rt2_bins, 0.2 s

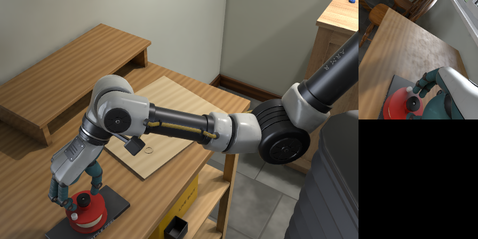R 566 -178 909, 0 0 -100, 87 50 0, 36, tips 15 22 124, 23 72 125, 6 72 125, -10 40 66, -21 39 60. Camera 433 301 1548, -9 -73 -68, -99 12 1

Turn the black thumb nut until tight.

0 128 128 127 128 128 128 159 128 128 128 128 128 128 128 128 128 128 128 128 128 128 128
